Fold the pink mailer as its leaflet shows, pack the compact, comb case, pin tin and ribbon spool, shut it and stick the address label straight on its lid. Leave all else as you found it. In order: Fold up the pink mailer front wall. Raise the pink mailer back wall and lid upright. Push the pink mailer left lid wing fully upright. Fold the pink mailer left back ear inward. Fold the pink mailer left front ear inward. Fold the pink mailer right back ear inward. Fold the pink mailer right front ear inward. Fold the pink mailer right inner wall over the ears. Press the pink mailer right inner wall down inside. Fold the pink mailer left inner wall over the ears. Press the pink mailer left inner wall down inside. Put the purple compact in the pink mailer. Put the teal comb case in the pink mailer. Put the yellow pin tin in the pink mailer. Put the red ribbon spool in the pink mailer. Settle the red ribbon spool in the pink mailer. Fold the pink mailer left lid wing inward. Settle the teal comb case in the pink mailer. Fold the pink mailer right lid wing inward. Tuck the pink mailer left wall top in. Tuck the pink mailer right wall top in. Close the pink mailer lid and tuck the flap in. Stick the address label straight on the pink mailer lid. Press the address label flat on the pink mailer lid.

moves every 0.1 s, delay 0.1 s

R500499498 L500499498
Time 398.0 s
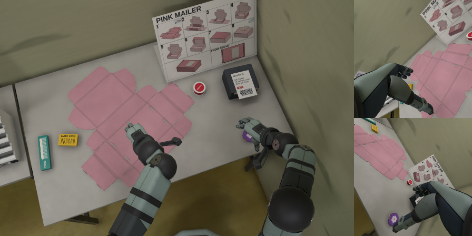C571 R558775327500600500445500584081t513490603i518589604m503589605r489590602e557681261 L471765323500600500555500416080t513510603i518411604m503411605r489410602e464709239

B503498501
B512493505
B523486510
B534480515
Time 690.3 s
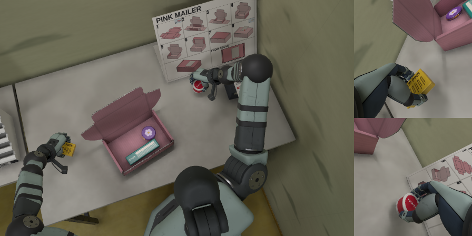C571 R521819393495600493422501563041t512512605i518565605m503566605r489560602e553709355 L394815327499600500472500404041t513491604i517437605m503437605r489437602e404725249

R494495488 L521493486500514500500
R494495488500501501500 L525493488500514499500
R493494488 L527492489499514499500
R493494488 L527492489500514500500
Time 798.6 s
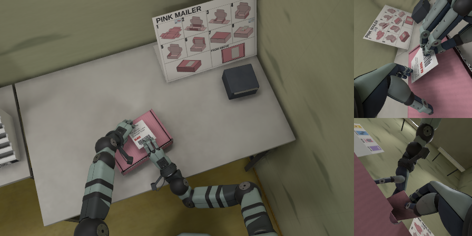C571 R470808332450526583475404515000t513532604i517543605m504543605r489540602e562802282 L451815339493600502458499409080t512510603i518410604m503411605r489410602e442741250

R504498493t500496500i499505500m500506500r500505500 L501501498
R506499491t499490500i499511500m500511500r499513501
R507498489t499490500i500509500r500510500 Li501500500
R508497487t500493500i501506500r501507500e509504495 L500501498
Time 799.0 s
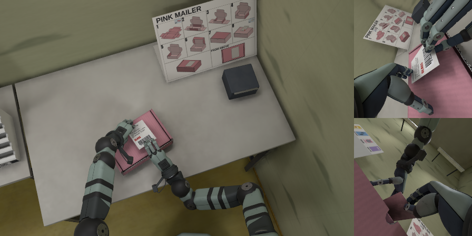C571 R472807329450526583475404515013t513525604i516551605m504551605r488549602e564802282 L452815339493600502458499409080t512511603i517412605m503411605r489410602e442741250

R508497486t500498500r501504500e511507492
R508497487t500501500i501501500 Li500498499
R508497488t500503500r500502500e509504495 L500500498
R508497489 Li500497499m501500500
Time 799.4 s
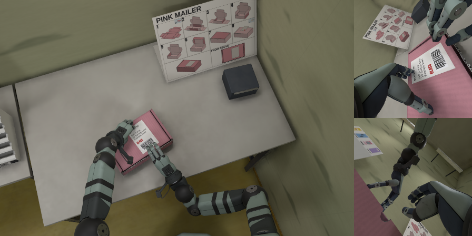C571 R476806324450526583475404515020t512522604i517554605m504555605r489554602e569804279 L452815339493600502458498409080t512511603i518414605m503411605r489410602e442741250

R506498493 L500501498i500496498
R502499496 Li500495498
Li500497499
Li500498499m501500501
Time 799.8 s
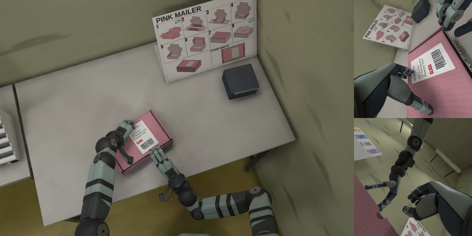C571 R478806321450526583475404515018t512524604i518554605m504555605r489555602e570804278 L451815339493600502458499409080t512511603i518413605m503410605r489410602e442741250

L500501498
hold
hold
Lm500499500
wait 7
Lm499499500
hold
hold
hold
hold
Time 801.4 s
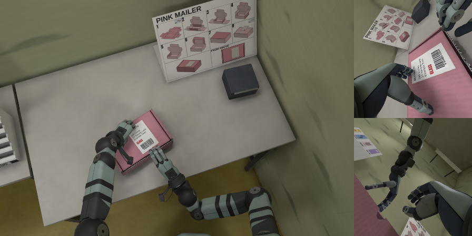C571 R478806321450526583475404515018t512524604i518554605m504555605r489555602e570804278 L451815339493600502458499409080t512511603i518411604m503410605r489410602e442741250

hold
Lm500499500
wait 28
Lm500498500
hold
hold
hold
hold
hold
hold
hold
hold
hold
R502496506498500498500t500498500i500502500m500502500r500502500 L504498496
R505493512496500497500t500495500i500506500m500505500r500505500 L507495494499499500500
R507492515495500497500t500492500i500509500m500508500r500508500 L510494491499499500500m500500501
R508492514495500497500t500490500i500510500m500510500r500510500e513489507 L511495487498499500500m500501500
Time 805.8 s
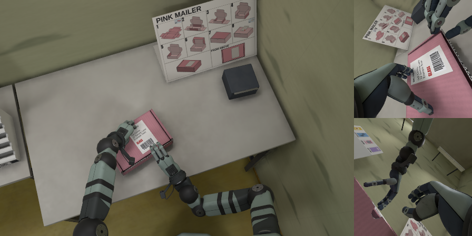C571 R479804326451531581472406519028t512519604i518560605m504559605r489560602e573801281 L454814338493600501459498409080t512511603i518411604m503409605r489410602e442738249

R508492514495500497500t500489500i500511500m500511500r500511500 L511496484498499500500m500502500
R507493514495500497500t500488500i500511500m500511500r500511500 L511496484498499500500
R504496515494499497500t500488500i500511500m500511500r500511500 L510496484498499500500
R500499516494499498500t500488500i500511500m500511500r500511500 L510497484498499500500
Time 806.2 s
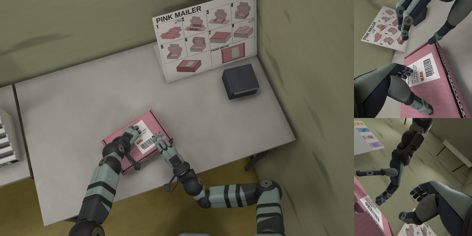C571 R482802332452540578468409527055t512506604i518574605m504573605r489574602e578796284 L459813331493600498460495408080t512511603i518411604m503410605r489410602e441731247

R499500517494500499500t500489500i500510500m500511500r500510500 L511497483498499500500
R498501516493500498500t500489499i500510499m500511500r500508500 L512497483
R498501516493499498500t500491499i500508499m500509500r500509500 L512501484499499500500
R497501516494499499500 L512504485
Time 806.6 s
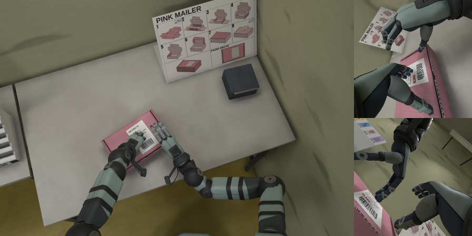C571 R482803340452548573466413535081t512491603i518588605m504587605r489586603e579791287 L464813325493600496462493408080t512511603i518411604m503410605r489410602e440726246

R498504514495500499500 L511505486500500500500
R499506509496500499500 L510505487
R499504504 L506503491
hold
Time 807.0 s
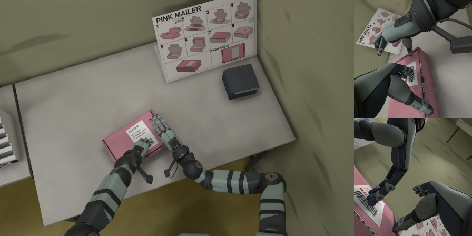C571 R481805345453553570465415540081t512489603i518589604m504589605r489590602e579790289 L468815320493600496462493408080t512511603i518411604m503410605r489410602e440725245

L500499498
hold
hold
hold
hold
R499499498
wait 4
R500500498
R500503498
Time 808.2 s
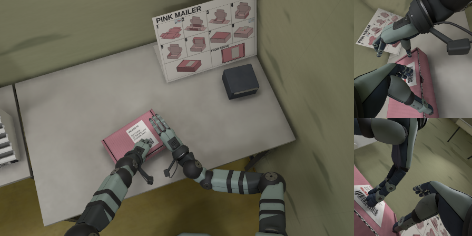C571 R481805344453553570465415540081t512489603i518589604m504589605r489590602e579790289 L468815320493600496462493408080t512511603i518411604m503410605r489410602e440725245

R499505498
R499505499
R499506499t501500500
R499507499
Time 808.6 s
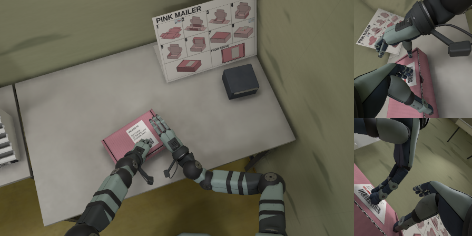C571 R481806344452553570465415540081t512491604i518589604m504589605r489590602e578790288 L468815320493600496462493408080t512511603i518411604m503410605r489410602e440725245

R499506500
Rt502496499
R499505501t502494498
Rt503493498
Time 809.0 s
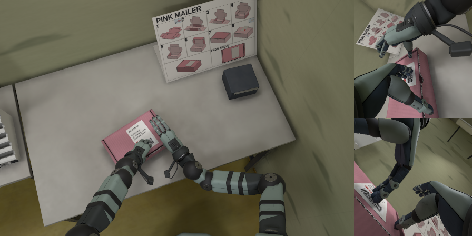C571 R481807344453553570465415540081t512494604i518589604m504589605r489590602e579790288 L468815320493600496462493408080t512511603i518411604m503410605r489410602e440725245

hold
Rt503491497
hold
Rt503490497
R498506499t503489496
hold
Rt503489496
Rt503488496
Rt504487495
hold
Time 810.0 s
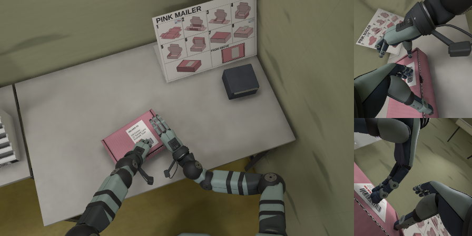C571 R481807344453553570465415540081t512493604i518589604m504589605r489590602e578790288 L468815320493600496462493408080t512511603i518411604m503410605r489410602e440725245

Rt504487495
R499507499t504486494
hold
Rt504485494
hold
R499507498
Rt504485493
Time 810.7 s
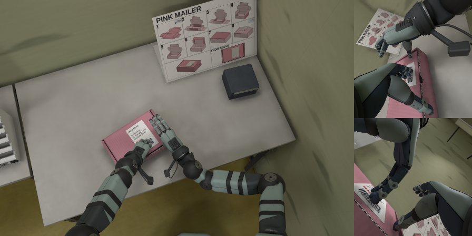C571 R481806344452553570465415540081t513492604i518589604m504589605r489590602e578790288 L468815320493600496462493408080t512511603i518411604m503410605r489410602e440725245

Rt504484493
hold
R499507498 L500500499
Rt503483493 L500501499
hold
R499507498t503483492 L499501499
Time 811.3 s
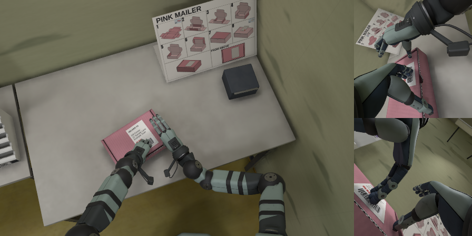C571 R481806345452552571465415540081t513491604i518589604m504589605r489590602e578790288 L468815320493600496462493408080t512511603i518411604m503410605r489410602e440725245

hold
L499501499
hold
R499507497
L499501499500501500500
